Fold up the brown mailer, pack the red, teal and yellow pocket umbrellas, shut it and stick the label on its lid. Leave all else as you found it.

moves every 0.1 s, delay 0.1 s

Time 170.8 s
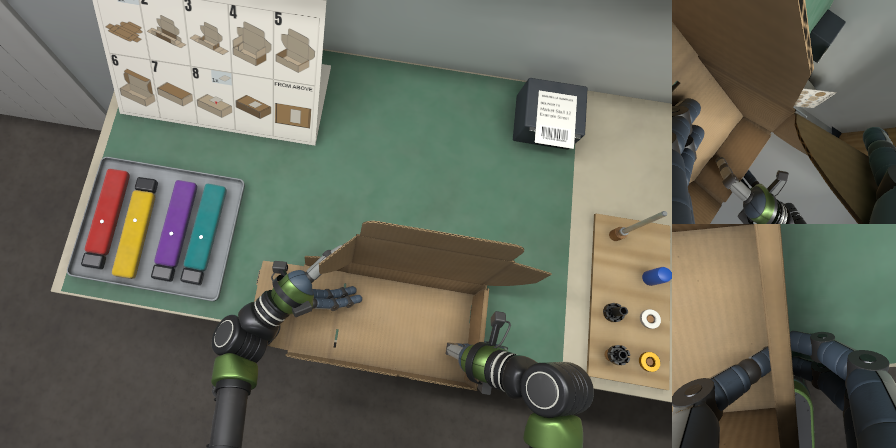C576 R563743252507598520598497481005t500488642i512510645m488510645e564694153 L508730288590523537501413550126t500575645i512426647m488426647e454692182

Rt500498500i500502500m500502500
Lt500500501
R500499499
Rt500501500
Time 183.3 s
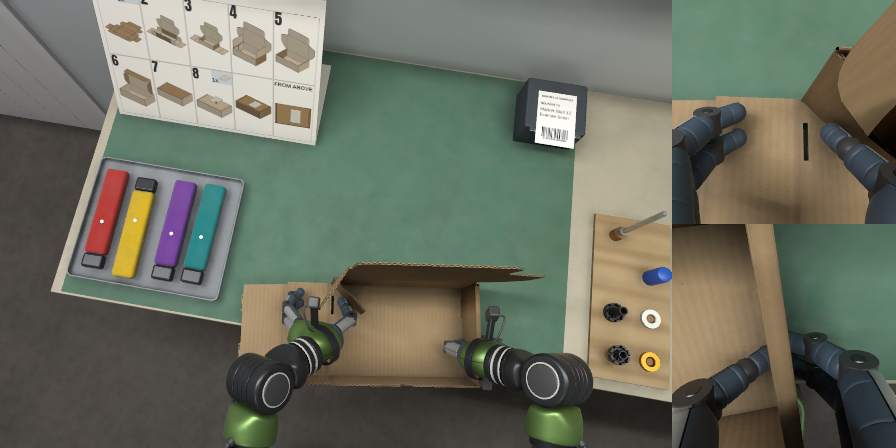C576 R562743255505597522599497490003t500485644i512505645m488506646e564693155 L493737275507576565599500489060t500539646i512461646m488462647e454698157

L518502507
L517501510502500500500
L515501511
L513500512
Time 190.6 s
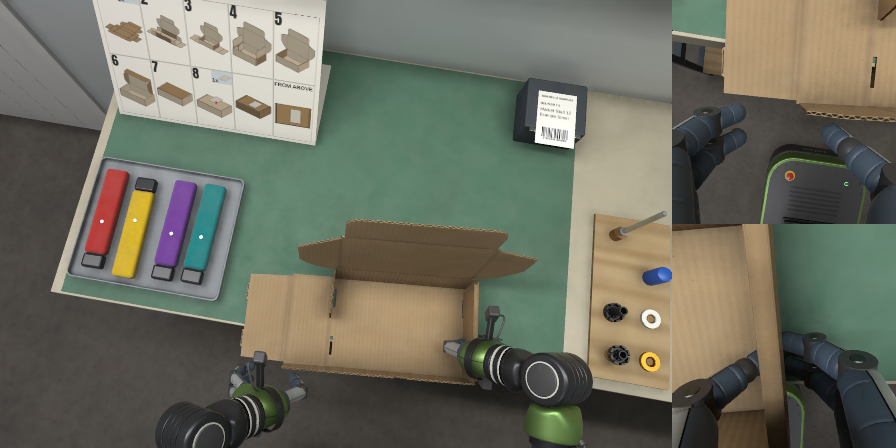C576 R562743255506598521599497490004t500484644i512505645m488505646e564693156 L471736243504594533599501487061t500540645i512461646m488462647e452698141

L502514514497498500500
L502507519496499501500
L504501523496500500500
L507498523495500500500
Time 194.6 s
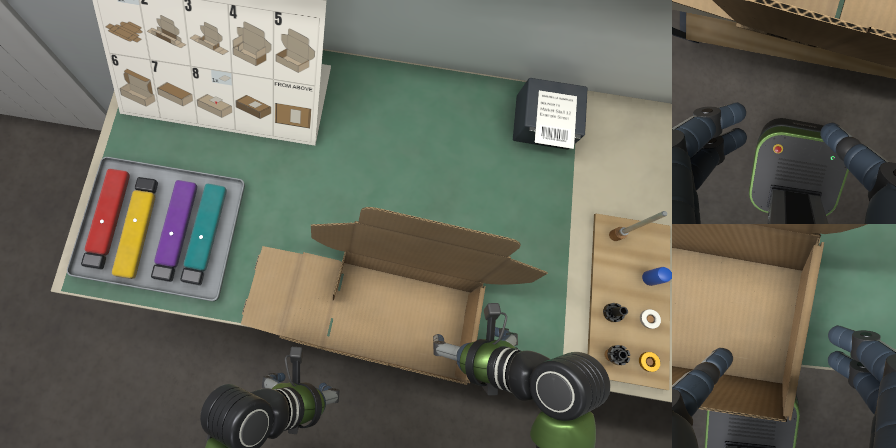C576 R555723257502595530600497502087t500444646i512548647m488549648e564693157 L482740238502598518599500489060t500539646i512461646m488462647e452698147

R477496522507491500500t500486500i500521499m500521499 L479500496512500499500
R476498522508491500500t500492499i500511499 L484501497509500500500
R475497523508491501500i500504500 L490501498
R475498522507491501500t500499500i500501500
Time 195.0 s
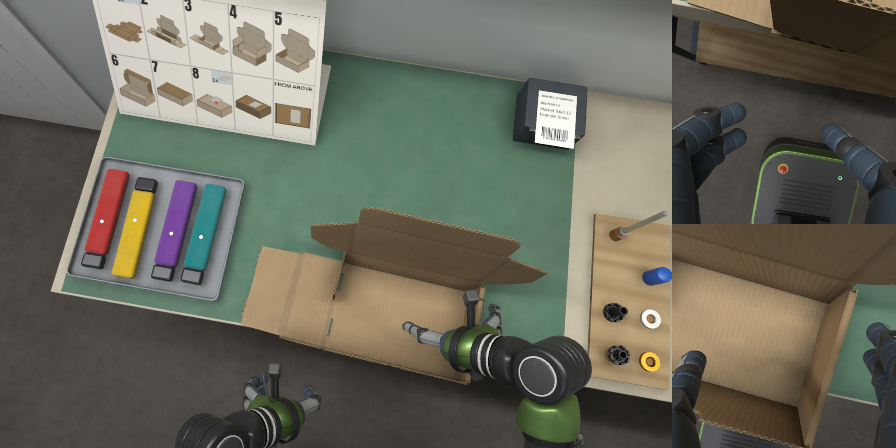C576 R548721265499592538599496512126t500425645i512573647m488574647e562691162 L476740237503595531599500489060t500539646i512461646m488462647e452697137

R479505518506493501500 L498499499
R483515513504495500500
R489525507503497500500
R493530503
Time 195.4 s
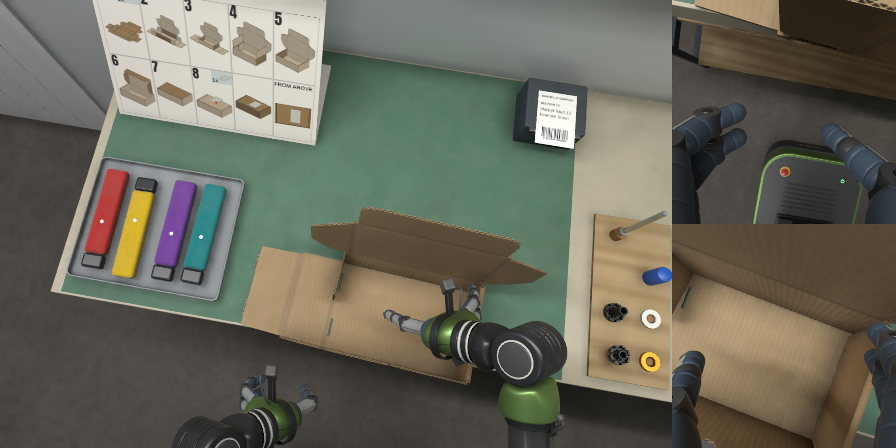C576 R541724271495590543598496520126t500425646i512574647m488574647e561690165 L475740237503595532599501489060t500539646i512461646m488462647e452697135

R498533500
R500534499
R502532499
R502528498
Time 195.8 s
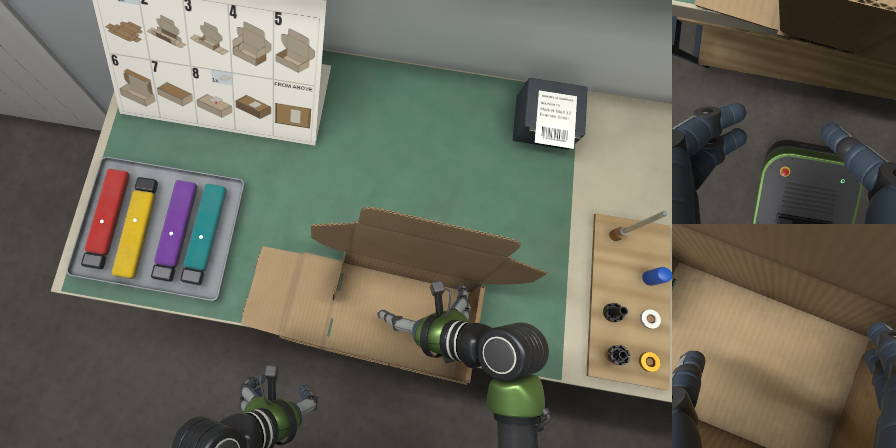C576 R540735272494590544598496521126t500425646i512574647m488574647e560690165 L475740237503595532599501489060t500539646i512461646m488462647e452697135

R502523498
R501517498
R501510499
hold
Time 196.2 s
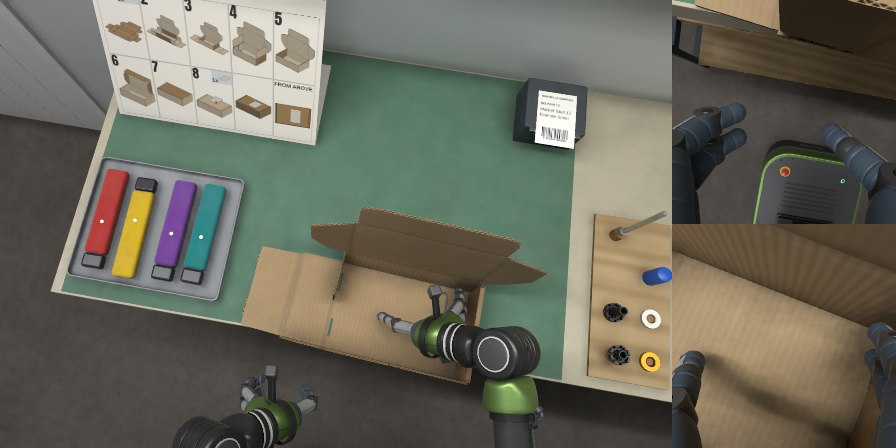C576 R540743272494589544598496521126t500425646i512574647m488574647e560690164 L475740237503595532599501489060t500539646i512461646m488462647e452697135

hold
hold
R500502499
R500504499
R500505499
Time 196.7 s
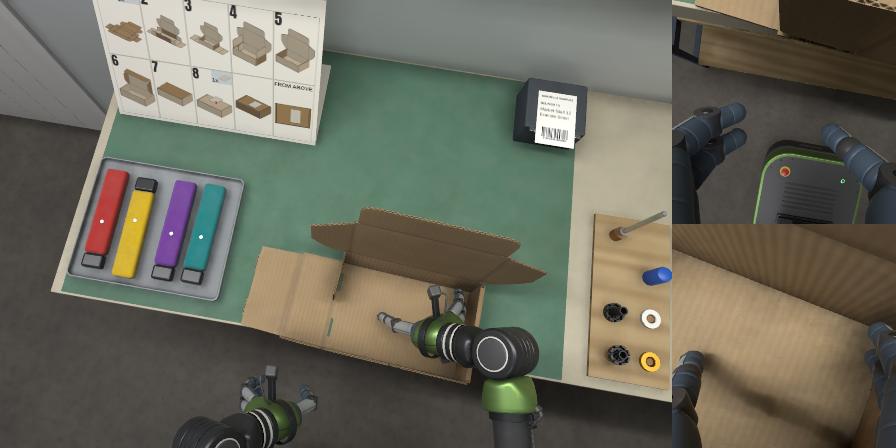C576 R540744272494589544598496521126t500425646i512574647m488574647e560690164 L475740237503595532599501489060t500539646i512461646m488462647e452697135

R500505499
R501506500
R501507499
hold
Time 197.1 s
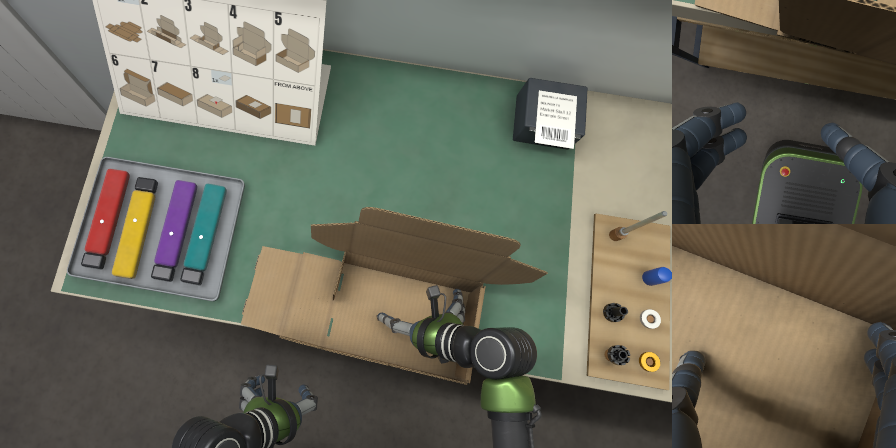C576 R540746272494589544598496521126t500424645i512574647m488574647e560690164 L475740237503595532599501489060t500539646i512461646m488462647e452697135

hold
R501504498
R502505498499498500500
R503505497499497500500t500502500
R504505496500496500500
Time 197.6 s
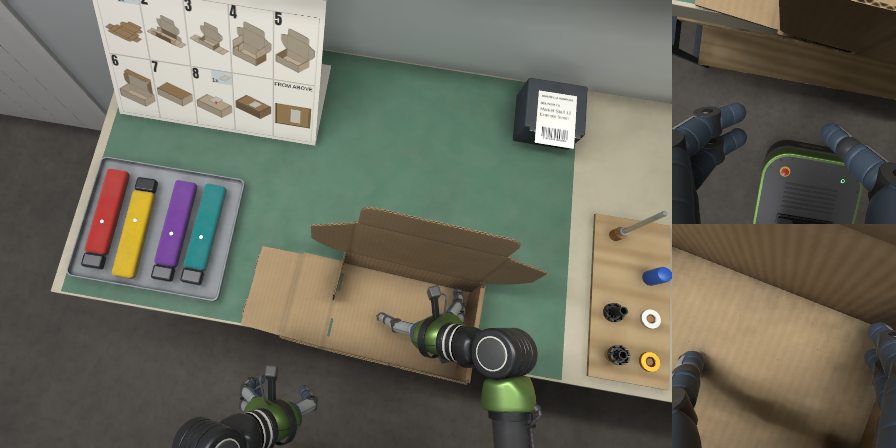C576 R540746272494589545598496521126t500424645i512574647m488574646e561690164 L475740237503595532599501489060t500539646i512461646m488462647e452697135

R505505495500495500500t500502501
R506504494500494500500
R506504493499493500500t500503502
R506504493499493500500
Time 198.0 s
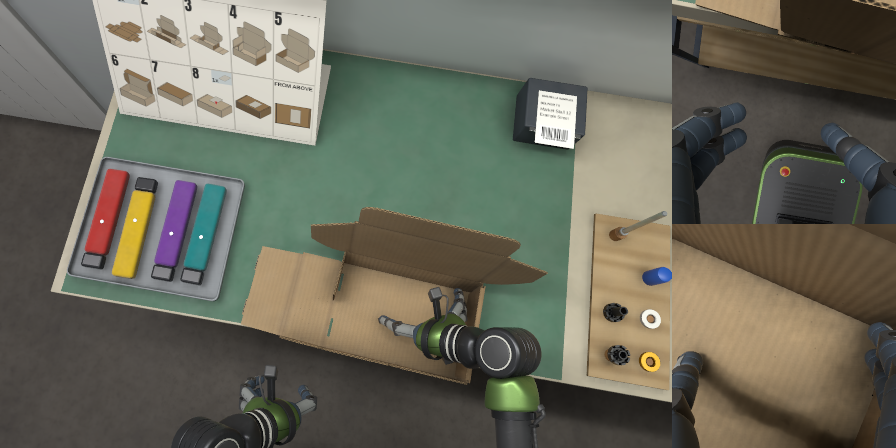C576 R541746271492589545597496526126t500423645i512574647m488574646e561690164 L474740237503595532599501489060t500539646i512461646m488462647e452697136

R505504493499493500500
R505504494499494499500t500504501m500499500
R505504495499495499500
R505504496499496499500
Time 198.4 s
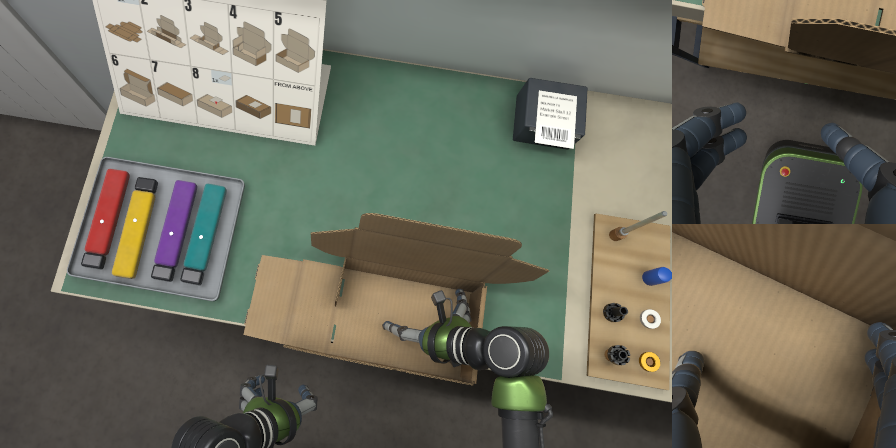C576 R543746270488589544595496532126t500424645i512574647m488574646e562690165 L475740237503595532599501489060t500539646i512461646m488462647e452697136

Rm500499501
R503504497500498500500t500504502
hold
hold
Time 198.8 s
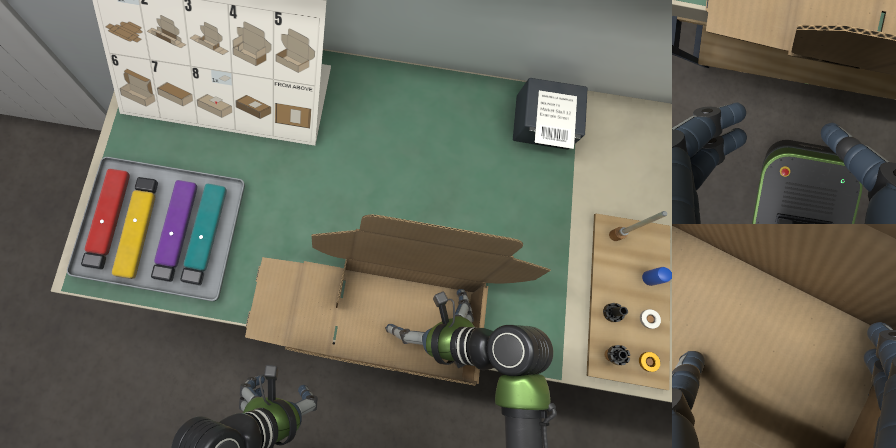C576 R543746269487589543594496535126t500425645i512574647m488574647e562690165 L475740237503595532599501489060t500539646i512461646m488462647e452697135

hold
R501505498 L499500502
Rm500499500 L498500506500501500500
Rm500500499 L496501511500502500500
Rm500501500 L495501516500504500500
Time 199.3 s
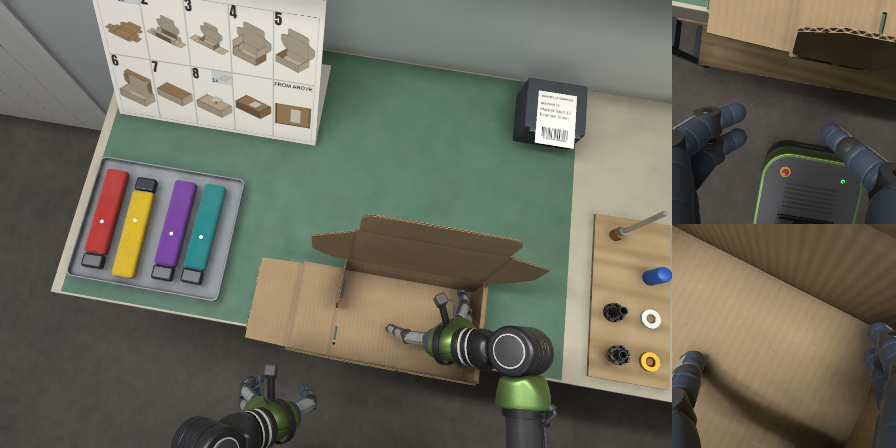C576 R544746269487589544593496535126t500425645i512574647m488574647e563690165 L474740238503595532599501489060t500539646i512461646m488462647e452697136

Rm500500501 L494502519499504499500
Rm500500501 L493501522499505499500
Rm500499500 L495501524499505500500
L497501525
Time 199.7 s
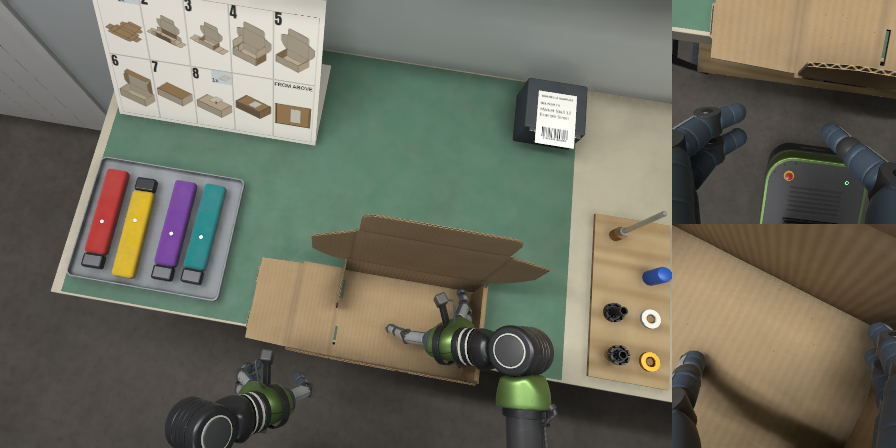C576 R544746269487589543593496535126t500425645i512574647m488574647e563690165 L472741244505595531599500484060t500539646i512461646m488462647e452698143

L500500525499503500500
L503499525498501500500
L505497525497501500500
L508497524496500501500
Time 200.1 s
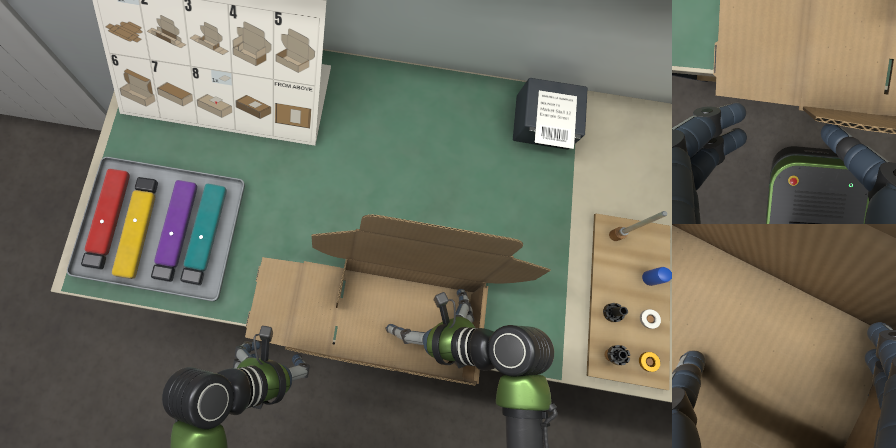C576 R544746269487589543593497535126t500425645i512574647m488575646e563690165 L472741253506595530598500480060t500539646i512461646m488462647e452698154

L510498522496500501500
L512499521496500501500t500500499
L515499519496500501500
Rm500498501 L518499518496500501500
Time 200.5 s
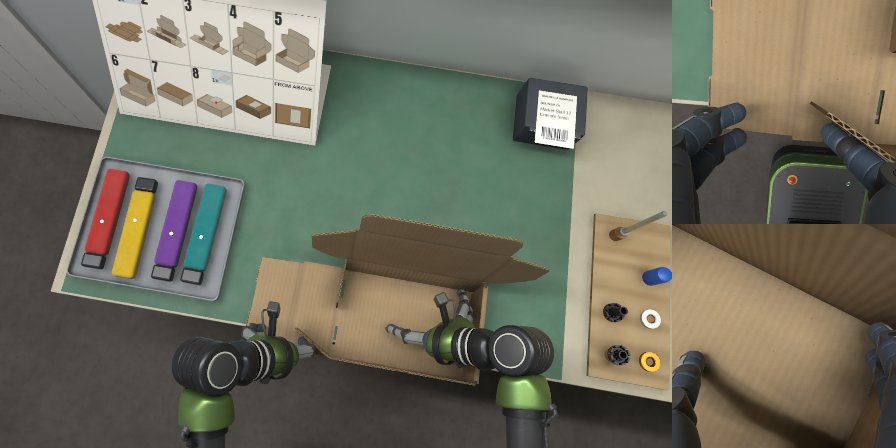C576 R544746269487589543593497535126t500425645i512574647m488575646e563690165 L475741260506597525598500480060t500539646i512461646m488462647e453697164

L521498515496499501500
L523498512495499501500
L522498509495499501500
L520498506496500501500
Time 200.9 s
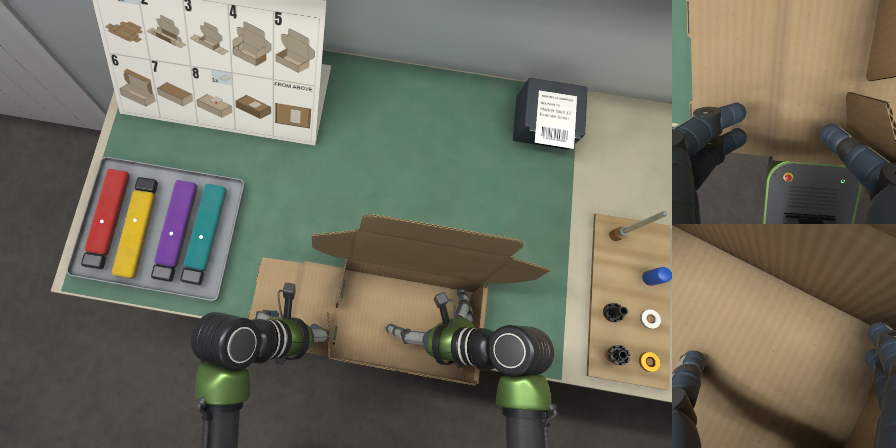C576 R544746269487589543593497535126t500425645i512574647m488575646e563690165 L481740266504598520598500480060t500539645i512461646m488462647e454695172

L516499503497500501500
L513499501t500501501
L508499500499500500500
Rm500497501 L505499499499500500500
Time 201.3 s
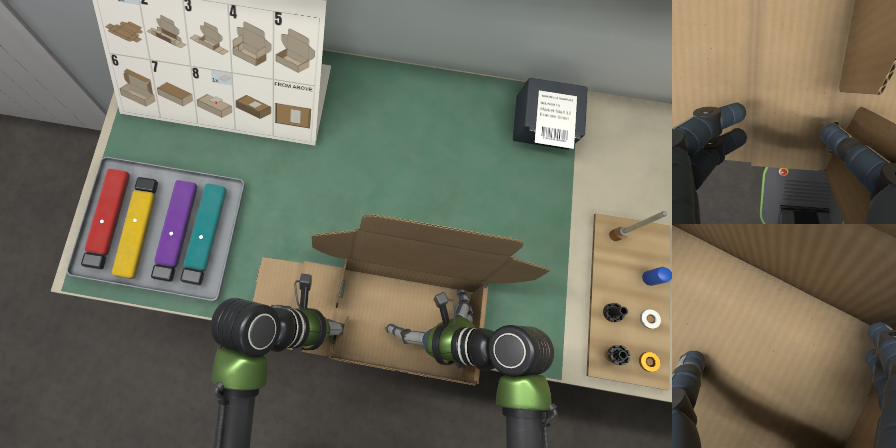C576 R544746269487589543593497535126t500425645i512574647m488575646e563690165 L487740267503599516598500481060t500539645i512461646m488462647e456694176

Lt500501500
hold
Ri500501500
hold
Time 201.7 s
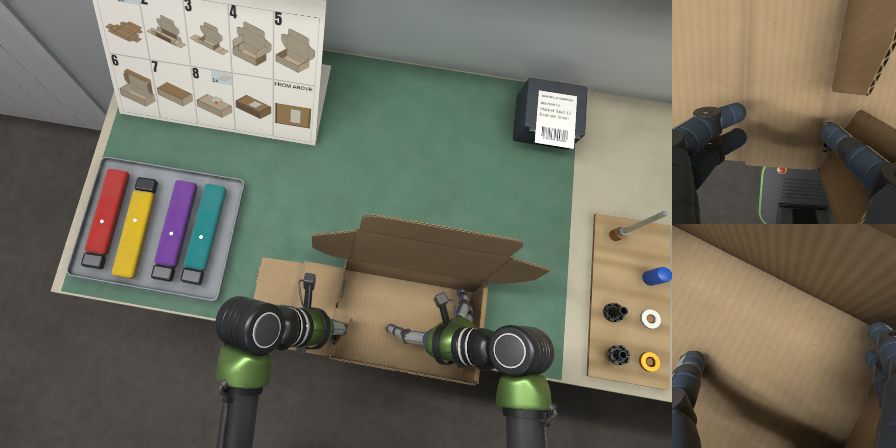C576 R544746269487589543593497535126t500425645i512574647m488574646e563690165 L488740267503599515598500481061t500540646i512461646m488462647e456694177

L502500499
Rm500497502 L505499498499500500500
L509499497498500501500
Ri500501499 L512498496497500501500
L515499495497500501500t500500499
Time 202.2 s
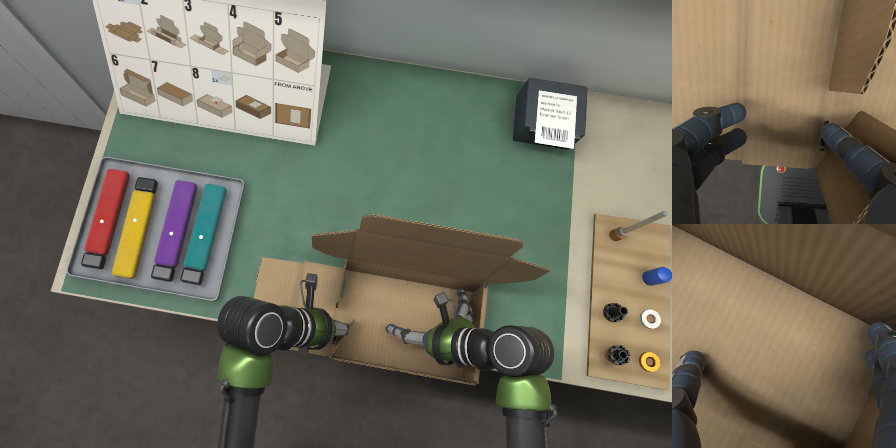C576 R544746269487589544593496535126t500425645i512574647m488574647e563690165 L489740267503599514598500481061t500540646i512461646m488462647e457694177

L517499492496500501500
Rm500497501 L518500490496500501500
L517500488495500501500
L516500487495500501500
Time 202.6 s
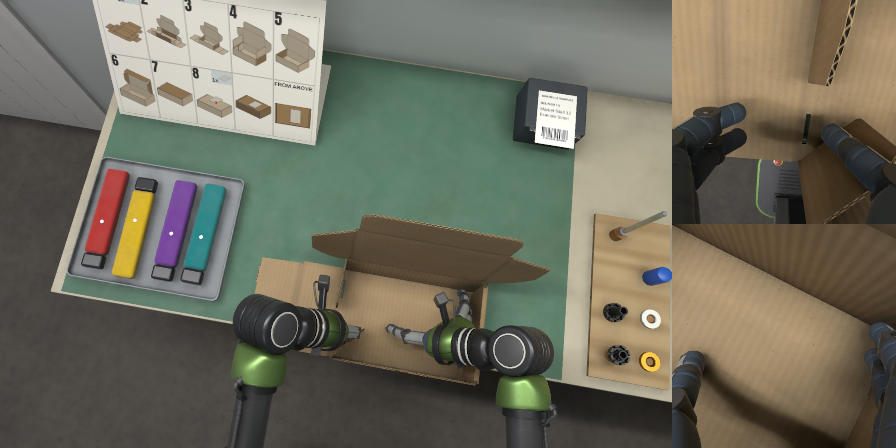C576 R544746269487589543593496535126t500425645i512574646m488574647e563690165 L494740264502599510598500481060t500539645i512461646m488462647e458693178

L514500485496500501500
Ri500500501 L512500483496500500500t500500501
L509501480496500500500
Rm500497500 L507501479496500500500
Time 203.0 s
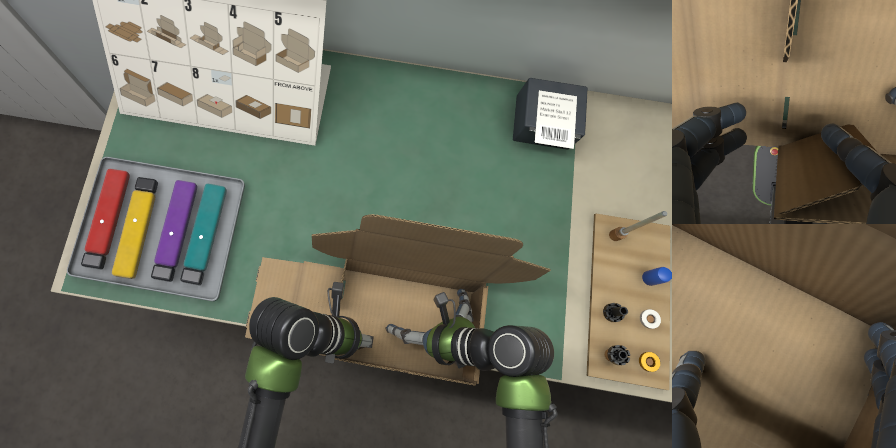C576 R544746269487589543593496535126t500425645i512574646m488574647e563690165 L499740259501600505598500481061t500540645i512461646m488462647e460694177

L504501478497500501500
Ri500500499 L502500479
Rt500504502 L501500481
Rm500497501 L500500483499501500500
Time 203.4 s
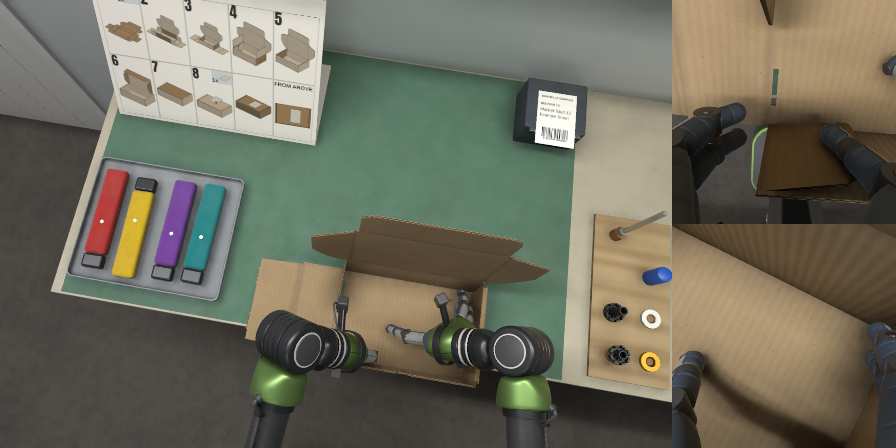C576 R544746269487589543593497536126t500425645i512573647m488574646e563690165 L501740253500600501598500481060t500539646i512461646m488462647e459695173

L499501485
L498501489
Ri500505498m500499501 L498501492
Ri500506498m500500501 Lt500497499
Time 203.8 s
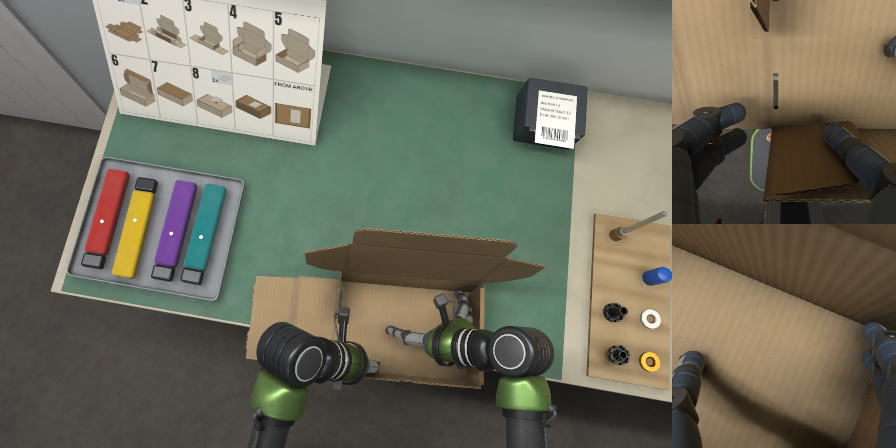C576 R543746268487589543593496536126t500424645i512570648m488572647e562690165 L501740249500600501598500482063t500542646i512461646m488462647e459696169

Rt500505502i500508498 L499501496
Ri500509497m500501500 Lt500496499
Rm500501500 Lt500496500
Ri500510496m500501500 L499500498500501500500t500496500
L498500502502499500500
Ri500511495m500502499 L497499507504497500500
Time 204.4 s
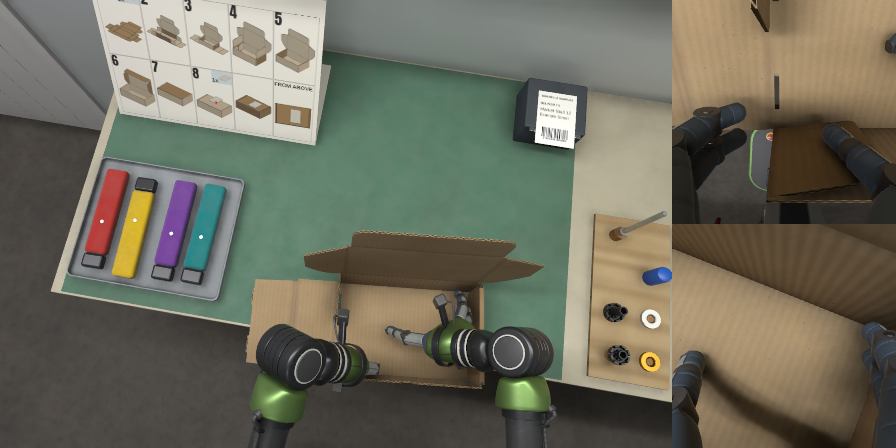C576 R543746268487589543593496536126t500425646i512570648m488573647e562690165 L501740248500600500598500482061t500540645i512461646m488462647e458696169

Ri500511495 L494497515506494499500
Rt500504501i500511495 L490496522509493499500
L482496523511494499500
L473498520512497499500t500500501
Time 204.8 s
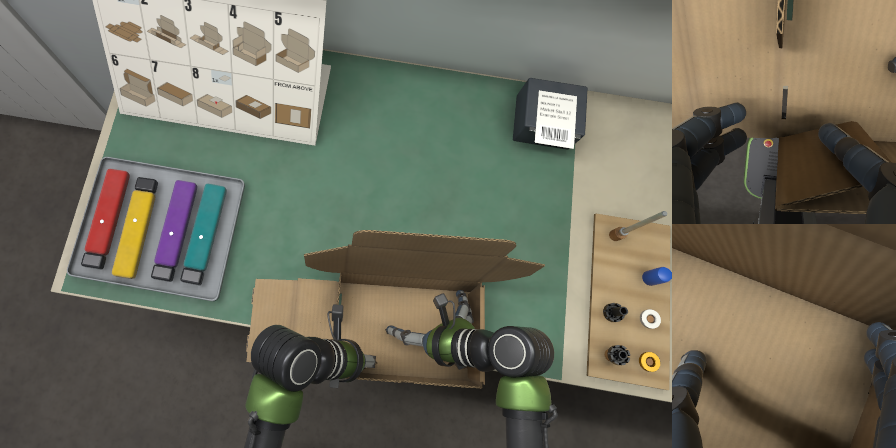C576 R543746268486589543593497536126t500426646i512574647m488574646e563690165 L499739252501600506599500488058t500537645i512461646m488462647e458696169

L466498512513499499500t500501501
L462498504514501499500t500502500
Rt500502501 L462495495516504498500
Rm500499501 L464494490517508498500
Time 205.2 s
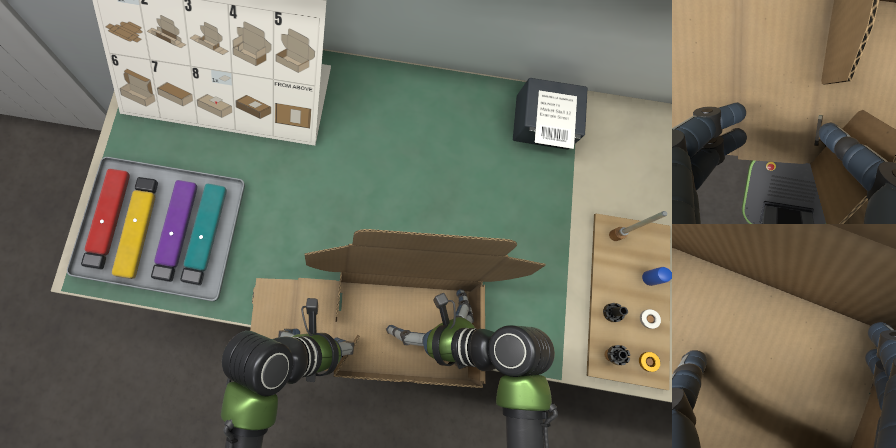C576 R543746268486589543593497536126t500426646i512574646m488575646e563690165 L489739258502598520600500490059t500538646i512461646m488462647e455697164

L468496488516512497500
L472499489515514497500
Rt500501501i500507497 L475502491515515497500
Rm500498500 L476503491515516497500
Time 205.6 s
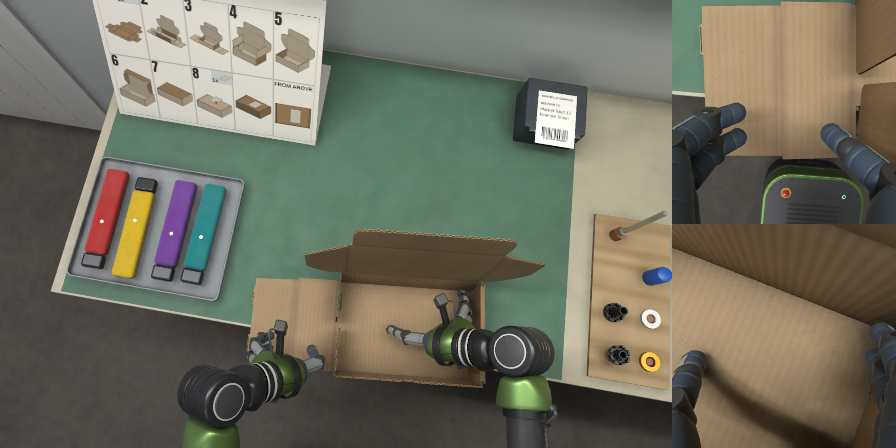C576 R543746268486589543593497536126t500426646i512575646m488575647e563690165 L478737255510592538598499478060t500539645i512461646m488462647e452698153

L477504490515515496500
L478507489515514495500
Rt500501500 L480510489516513493500
Ri500506497 L481512489517512492500
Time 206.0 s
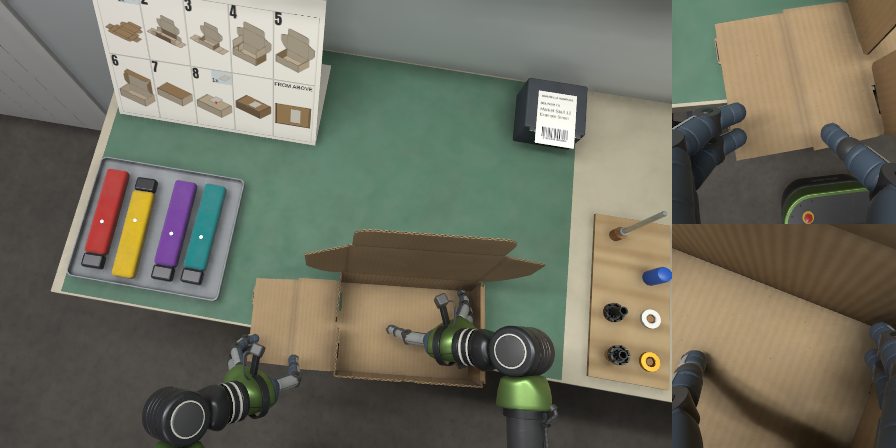C576 R544746268486589543593497536126t500426646i512575646m488574646e563690165 L470738252522584550592499461060t500539645i512461646m488462647e453698146

L482514488517511491500
L482514487517510491500
Ri500506498 L483515488517509491500
Rm500498501 L484516489518507491500
